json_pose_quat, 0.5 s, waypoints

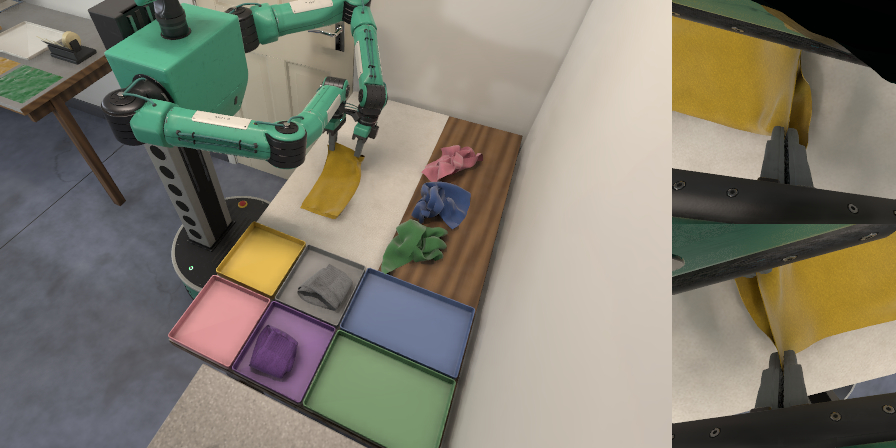R 431 190 78, 3 -18 -98, 3 -98 18, 2. L 524 199 77, -10 -22 -97, -9 97 -21, 2. Base. Camera 896 -781 1013, -26 56 -79, 91 42 0
{"right": {"position": [0.431, 0.190, 0.078], "rotation": [0.091, 0.996, 0.015, 0.014], "gripper": 0.002}, "left": {"position": [0.524, 0.199, 0.077], "rotation": [0.056, 0.039, -0.992, 0.110], "gripper": 0.002}, "base": [0.000, 0.000, 0.000]}

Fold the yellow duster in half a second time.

{"right": {"position": [0.432, 0.186, 0.083], "rotation": [0.088, 0.996, 0.017, 0.019]}, "left": {"position": [0.528, 0.194, 0.083], "rotation": [0.033, 0.029, -0.995, 0.090], "gripper": 0.000}}
